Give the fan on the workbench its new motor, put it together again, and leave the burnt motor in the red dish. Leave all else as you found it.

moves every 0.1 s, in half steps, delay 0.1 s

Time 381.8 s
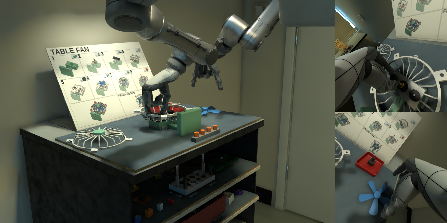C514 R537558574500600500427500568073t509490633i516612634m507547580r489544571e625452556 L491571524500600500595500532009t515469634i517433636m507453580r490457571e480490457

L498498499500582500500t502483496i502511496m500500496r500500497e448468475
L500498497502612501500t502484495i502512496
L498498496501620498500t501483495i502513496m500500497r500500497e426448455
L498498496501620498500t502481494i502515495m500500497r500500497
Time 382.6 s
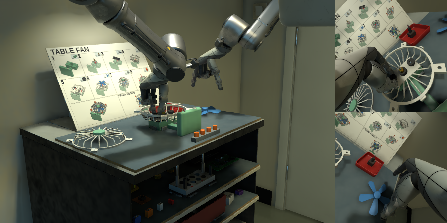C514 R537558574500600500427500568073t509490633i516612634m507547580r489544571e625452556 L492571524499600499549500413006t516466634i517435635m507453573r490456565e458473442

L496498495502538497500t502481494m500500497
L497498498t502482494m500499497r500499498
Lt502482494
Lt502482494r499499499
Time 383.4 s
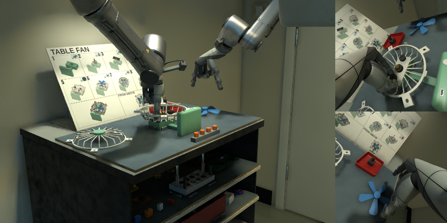C514 R537558574500600500427500568073t509490633i516612634m507547580r489544571e625452556 L492571524500600500514500401008t516467634i517434635m507452569r489454561e454469438

L497498498500396500500t500501500e538536539
L501496498500382500500i500499500
L504494498500380503500t500501499i500497500e564548557
L504496498499380502500
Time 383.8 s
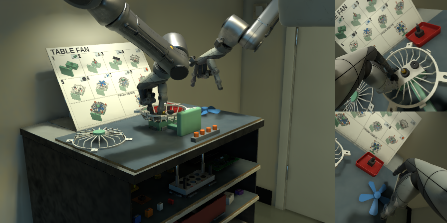C514 R536558574500600500427500568073t509490633i516612634m507547580r489544571e625452556 L491570524502600501577499436011t515470635i517433635m508452569r489455561e460476443

L504498498498380503500e582552558
L502502497498380503500
L504502495498398503500e579542546
L503502492498442503500i499499500m500500502r500501503
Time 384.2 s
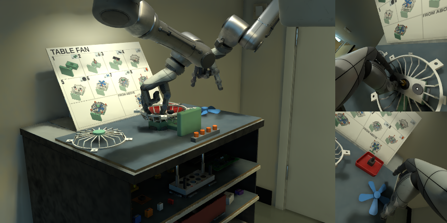C514 R537558574500600500427500568073t509490633i516612634m507547580r489544571e625452556 L491570524501600501598499517013t515470633i517430635m507452569r489455561e475487454

Lm500501505r500501506
Lt500500501i500499500m499500505r500501506
L500498497500500500500i500499500m499499504r500500506
Lm499499504r500500504
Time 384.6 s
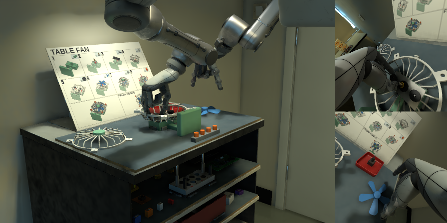C514 R537558574500600500427500568073t509490633i516612634m507547580r489544571e625452556 L491571523500600500595500532013t515470634i517429635m507452574r489456567e480489457

Lt500499500i499501500m500501506r500500503
Lt501495500i500504500
Lr500500501
Lt500498500i500504500
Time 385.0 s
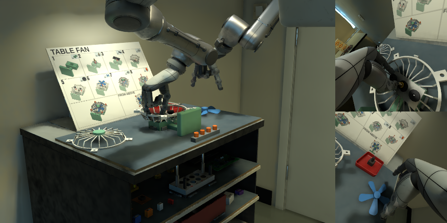C514 R537558574500600500427500568073t509490633i516612634m507547580r489544571e625452556 L491571524500600500595500532012t515469634i516429635m507453579r489456571e480489457

L500498497500502500500t500501500i500504500
Li500504500
L500498497500512500500t500497500i500501500
L498498499500554500500t501490498i501507498m500500499r500500499
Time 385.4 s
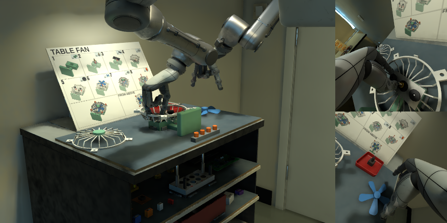C514 R537558574500600500427500568073t509490633i516612634m507547580r489544571e625452556 L491571524500600500595500531010t515469635i517433636m507453580r489456571e480489457

L498498499500596500500t501483495i502513495m500500496r500500497e439462468
L498498496501616498500t502482494i503516494
L498498496501620498500t502481494i503516494m500500497r500500497e427448451
L498498496501620498500t502481494m500500497r500500497
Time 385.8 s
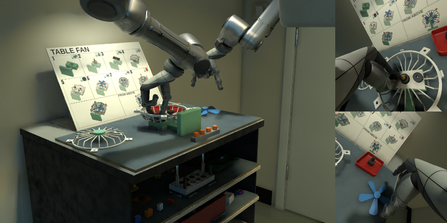C514 R537558574500600500427500568073t509490633i516612634m507547580r489544571e625452556 L492571524500600500593500463006t516467634i517436635m507453577r489456568e470483451

L500498497501620498500t501481494m500500497r500500497e438448447
L500498497501620498500t502481494m500500497r500500497
L498498496501610498500t502481494m500500497r500499497e461458462
L496496495500568497500t502481494m500500497r500499497
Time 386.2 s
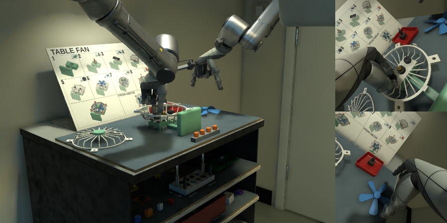C514 R537558574500600500427500568073t509490633i516612634m507547580r489544571e625452556 L492571524499600500532500405006t516467634i518436635m507453573r489456565e457472441

Lt502481494m500500497r500499497
L497498498t502482494m500500497
Lt502482494m500499497r500499498
L497498498501500498500t502484495i502514495
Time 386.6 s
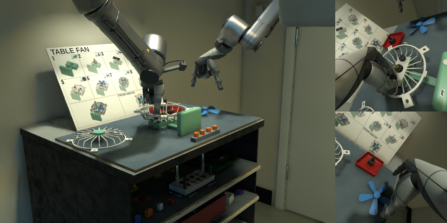C514 R537558574500600500427500568073t509490633i516612634m507547580r489544571e625452556 L492571524500600499512499401006t516466634i518435635m507453569r489455561e454468439

Lt501493498i501507498m500500501r500499500
L497498498501498498500t500501500i500501500r500501501
L497498498503462500500i500499500r500501501
L497498498502416501500e524536521
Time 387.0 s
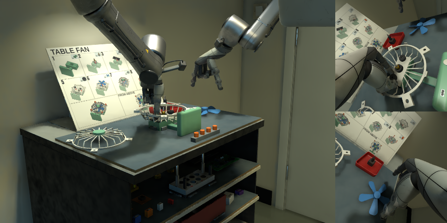C514 R537558574500600500427500568073t509490633i516612634m507547580r489544571e625452556 L492571524501600500516500401008t516468634i518434635m507452569r489455561e454469438

L500496497500388500500t500500499i500499500e543542543
L501492498500380500500t500501500i500498500
L503492500499378502500t500501500i500497500e567550557
L502496497498380503500t500501500e578550560
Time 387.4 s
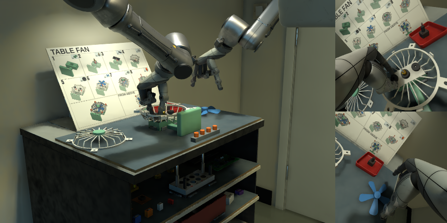C514 R537558574500600500427500568073t509490633i516612634m507547580r489544571e625452556 L491570524502600501582499443012t515470634i518432635m507452570r489455561e461477444

L504500495498380503500
L504504495498380503500e591554552
L504504495498414503500m500501502r500500502
L504500495498462503500i499499500m500501506r500501505
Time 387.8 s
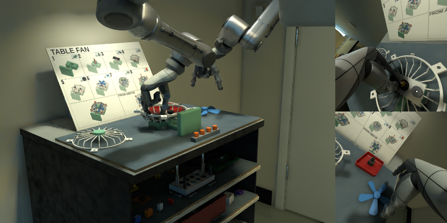C514 R537558574500600500427500568073t509490633i516612634m507547580r489544571e625452556 L491571524501600501597499524014t515471634i518430635m507452570r489455561e476488454

Li499498500m500500507r500501506
Lm500500506r500501506
Lm499500505r500500505
Lm499500502r500500503
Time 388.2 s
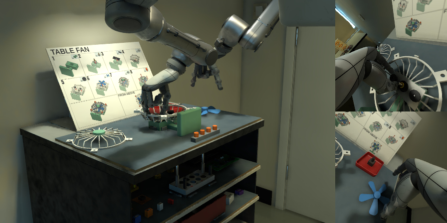C514 R536558574500600500427500568073t509490633i516612634m507547580r489544571e625452556 L491571523500600500595500533014t515471634i517429635m507453577r489456568e480490456

Lm500499502r500500502
Lt500497500i499502500
Lt501495500i500504500
hold
Lt500501500i500504500
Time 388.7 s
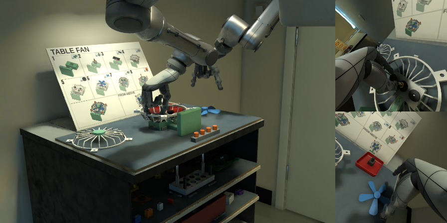C514 R537558574500600500427500568073t509490633i516612634m507547580r489544571e625452556 L491571524499600500595500532012t515469634i516430635m507453580r489456571e481490456

Lt500501500i500504500
L500498497500502500500i500504500
L500498497500520500500
L498498499500564500500t501493498i501505498r500500499e459474481
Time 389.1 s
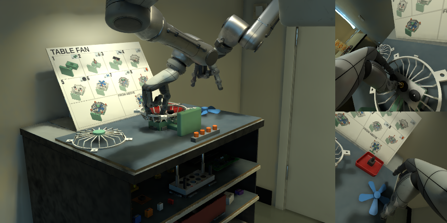C514 R537558574500600500427500568073t509490633i516612634m507547580r489544571e625452556 L491571524499600500595501530010t515470634i517434636m507453580r489456571e480490456

L501500498501602498500t501487497i502511496m500500496r500500497
L500498497501618498500t502481495i503516494e426450458
L501498496501620498500t502482494i503516494r500500497
L500498497501620498500t502482494m500500497r500500497e434448449
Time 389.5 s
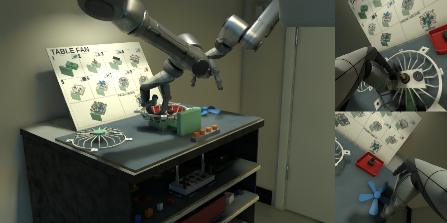C514 R537558574500600500427500568073t509490633i516612634m507547580r489544571e625452556 L491571524499600500595501469007t516467634i517436635m507452577r489456569e469483450

L500498497501620498500t501482494i502516494m500500497r500500497
L500498497500620497500t501482495m500500497r500500497e450452454
L498496496500602497500t501482495m500500497r500499497
L496496495501558498500t502482495m500500497r500499497
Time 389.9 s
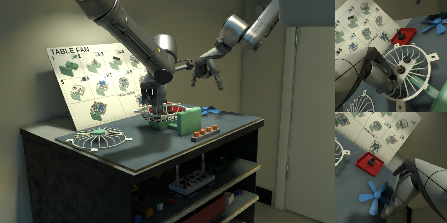C514 R537558574500600500427500568073t509490633i516612634m507547580r489544571e625452556 L492571524499600499528500404007t516467634i517436635m507452573r489456565e456472441

Lt502483494m500500497r500499497
Lt501483495m500500497
Lt501483495m500500497r500499498
Lt501487496i502513496
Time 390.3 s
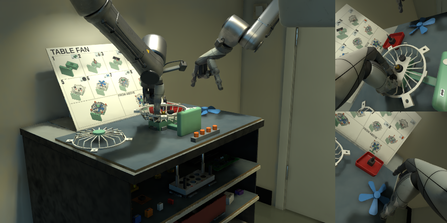C514 R537558574500600500427500568073t509490633i516612634m507547580r489544571e625452556 L492571524500600500512500401006t516466634i517435635m507452569r489455561e454470438

Lt500495499i501505499m500500501r500500501
L497498498501494498500t500501500i500500499
L497498498501454498500i500500499e511512511
L497498498500408500500t500501500i500500499
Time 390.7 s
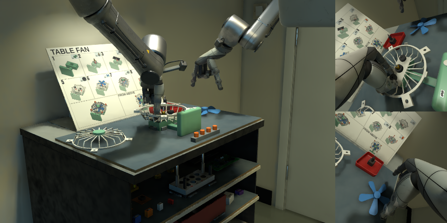C514 R537558574500600500427500568073t509490633i516612634m507547580r489544571e625452556 L492571524500600501518500402008t516468634i517434635m507452570r489455562e454470437

L500496497500384500500i500499500e546544545
L502494497499380502500t500502499i500497500
L501494498499378502500e570550559
L502496497498378503500
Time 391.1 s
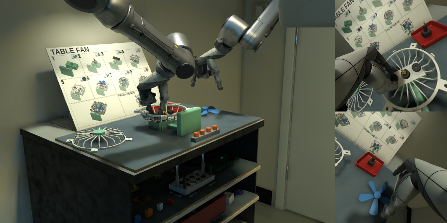C514 R537558574500600500427500568073t509490633i516612634m507547580r489544571e625452556 L491570524502600501584499446012t515470634i517432635m507452570r489455562e461478444

L502500497498378503500e587554557
L504504495498384503500t500499500
L504502495498424503500i499499501m500500502r500501503
L504500495498470503500t500499501i499498501r500501505
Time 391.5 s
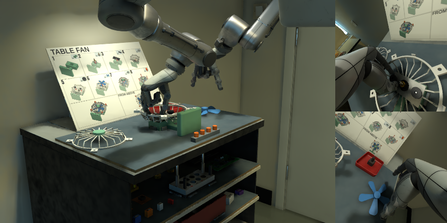C514 R537558574500600500427500568073t509490633i516612634m507547580r489544571e625452556 L491571524501600501596499527013t515471633i517431635m507452570r489455562e477489455

Lt500500501m499501508r500501506
L499498494i500499500r500501505
Lr500501504
Lt500498500i500503500m500500504r500500503
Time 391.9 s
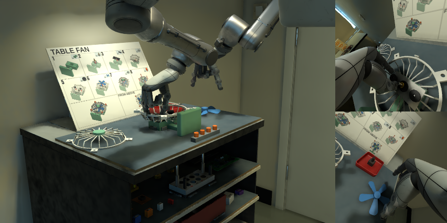C514 R536558574500600500427500568073t509490633i516612634m507547580r489544571e625452556 L491571523499600500594500533014t515471634i516428636m507453577r489457569e480491456

Lt501495500i500505500
Lt501495500i500506500
Lt500499500i501506500
L500498497501502498500t500501500i501506500
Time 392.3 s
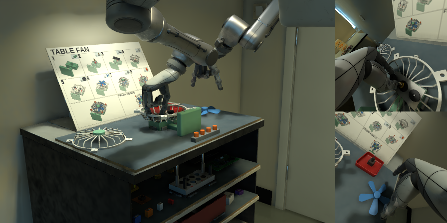C514 R537558574500600500427500568073t509490633i516612634m507547580r489544571e625452556 L492571524499600500595501533009t515468635i516433636m507454580r489456571e481491456

Lt501495499i501504499
L500498497500508500500t501487497i501510497m500500497r500500498
L500498497500550500500t502480494i502515494r500500497e470480487
L498498499500594500500t502479493i503517493m500500496r500500497e441458472
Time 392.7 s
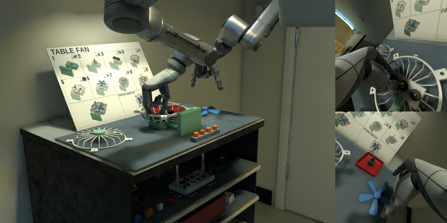C514 R537558574500600500427500568073t509490633i516612634m507547580r489544571e625452556 L491571524500600500597500526007t516467634i517435636m507453579r489456570e480490456

L498498499500614500500t502483495i503516494m500500497r500500497
L498498499501620498500t502481494i503517493m500500497r500500497e427448454
L498498499501620498500t502481494m500500497r500500497
L500498497501620498500t502481494i503516494m500500497r500500497e436450445
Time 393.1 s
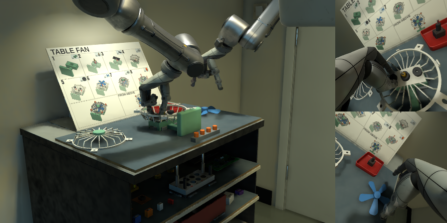C514 R536558574500600500427500568073t509490633i516612634m507547580r489544571e625452556 L491571524499600500584500446006t516467634i517436635m507453575r489456566e466481448

L500498497501620498500t502481494i503516494m500500497r500499497
L500498497500614497500t502481494m500500497r500499497e459456461
L498496496501572496500t502481494m500500497r500499497
L498496496502528497500t502481494m500500497r500499498
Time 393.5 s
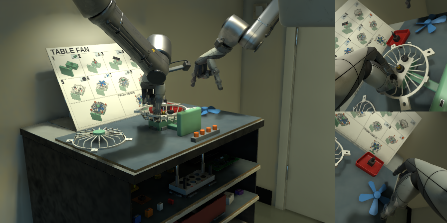C514 R536558574500600500427500568073t509490633i516612634m507547580r489544571e625452556 L492571524499600499525500403006t516467634i518436635m507453572r489455563e455471439

Lt502481494i502517494m500499497
Lt502481494r499498499
Lt502484495i502515495
Lt501492498i501507498r500500499
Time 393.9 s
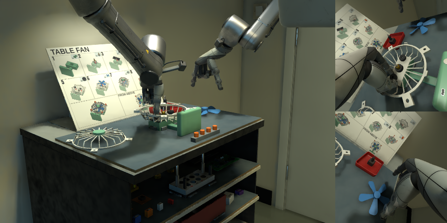C514 R537558574500600500427500568073t509490633i516612634m507547580r489544571e625452556 L492571524500600500512500401006t516466634i517435635m507452568r489453560e454470438

L500498497500498500500t500501500i501500500m500501501r501501501
L500498497500468500500e512508514
L498498499500422500500t500501500i500500499
L500496497500390500500i500499500e541542539
L504494495500380500500t500500499e555546553
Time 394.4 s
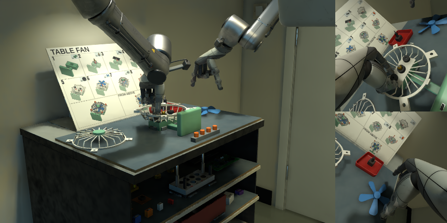C514 R536558574500600500427500568073t509490633i516612634m507547580r489544571e625452556 L491571524501600500538500408010t515469635i518434635m507453569r490454561e456472439

L504494498499378502500t500502499i500496500
L502496497498380503500e576554559
L502500497498380503500t500502500
L504502495498380503500t500501500e590552554
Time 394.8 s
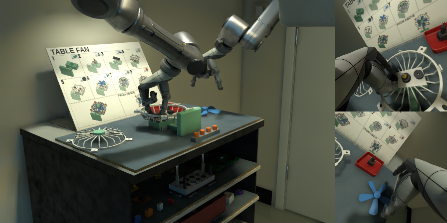C514 R537558574500600500427500568073t509490633i516612634m507547580r489544571e625452556 L491570524502600501592499461013t515471634i518431635m507453569r490454561e468482449

L505504494498410503500t500499500i499499500m500500505r500502504
L505500494498458503500m500500507r500502507
Li499499500m500500507r500502507
Lm500500505r500500505
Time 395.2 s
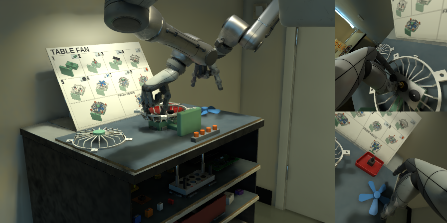C514 R537558574500600500427500568073t509490633i516612634m507547580r489544571e625452556 L492571524500600501595500533014t515471634i517429635m507453573r490456565e480490456

Lm500501503r500500503
Lm499500504r500500503
Lt500497500i500503500
L498498499i500504500
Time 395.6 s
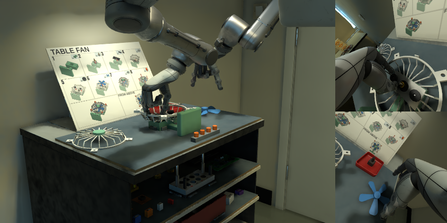C514 R536558574500600500427500568073t509490633i516612634m507547580r489544571e625452556 L492571523500600500594500533013t515471634i516428635m507454579r490456571e480490456

Lt500497500
L500498497t500502500i500504500
L500498497500502500500i500504500
L500498497500506500500i500504500
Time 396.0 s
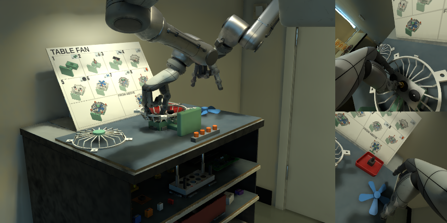C514 R537558574500600500427500568073t509490633i516612634m507547580r489544571e625452556 L491571524500600500595500533010t515469634i517432635m506453580r490457572e481490456

L500498497500540500500t500498500i500502499
L500498497501586498500t501490498i502508497m500500498r500500498e444462474
L500498497501612498500t501484496i502514495m500500496r500500497
L500498497501620498500t501483495i502516494r500500497e425448453
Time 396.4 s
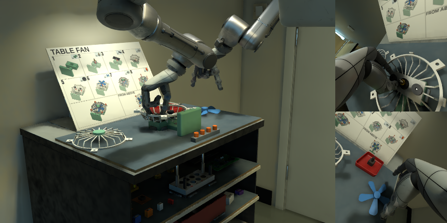C514 R537558574500600500427500568073t509490633i516612634m507547580r489544571e625452556 L491571524500600500600500502008t515468634i517435635m506453580r490457571e474487453

L500498497501620498500t501483495m500500497r500500497
L501498496501620498500t501483495m500500497r500500497e436450448
L501496496501620498500t501483495m500500497r500500497
L501498496500618497500t501483495m500500497r500500497e458456460
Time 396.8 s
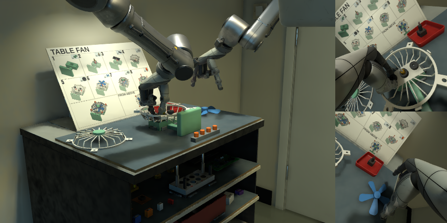C514 R537558574500600500427500568073t509490633i516612634m507547580r489544571e625452556 L492571524500600500573500432006t516467634i517436634m506453576r490456568e460476444

L499496494500580497500t501484495m500500497r500500497
L496496495502534497500t501484495m500500497r500499497
Lt501485495i503516494m500500497r500499497
Lt501485495i503517494m500500497
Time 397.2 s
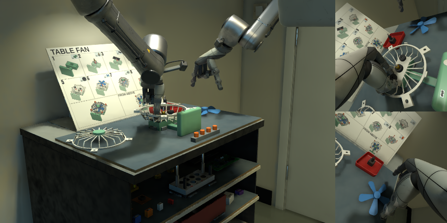C514 R537558574500600500427500568073t509490633i516612634m507547580r489544571e625452556 L492571524500600500513500401006t516466633i517435635m507453572r490456563e454469438

Lt501485495m500500497r499499498
Lt500492498i501510497m500500499r500499500
Lt500499500i500501500m500500502r500500501
L498498499500476500500t500501500i500499500m500500502
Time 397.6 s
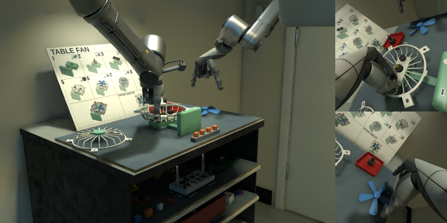C514 R537558574500600500427500568073t509490633i516612634m507547580r489544571e625452556 L492571524500600500512500401006t516466633i517435635m507453569r489455561e454470437

L498498499500430500500e523524526
L500496497500394500500t500500499i500499500
L501492498500380500500t500501500e552544550
L501492498499378502500i500499500e565544560
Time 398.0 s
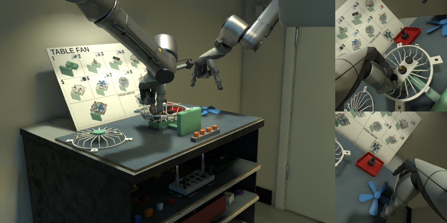C514 R536558574500600500427500568073t509490633i516612634m507547580r489544571e625452556 L491571524501600501553500415010t515469634i517433635m507453571r489455562e457474441

L502496497498378503500e575550560
L502500497498380503500
L502502497498380503500e588554550
L502504494498400503500
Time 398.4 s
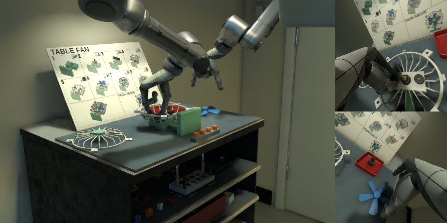C514 R537558574500600500427500568073t509490633i516612634m507547580r489544571e625452556 L491570524501600501599499488011t515470634i517432635m507453571r489455562e471485451

L504502495498446503500
Li499498500m500500502r500501502
Lr500501504
Li499498500m500500502r500501506
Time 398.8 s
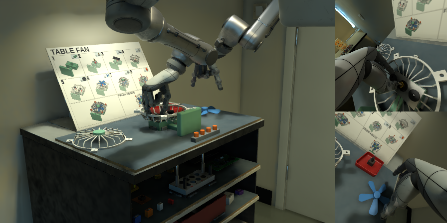C514 R537558574500600500427500568073t509490633i516612634m507547580r489544571e625452556 L492571524500600500594500533011t515470634i517432635m507453571r489456562e480490456

Lt500501500i500498500m500500502r500500506
Lm500500502
Lt500499500i500501500m500500507r500500503
Lt501496500i500504500
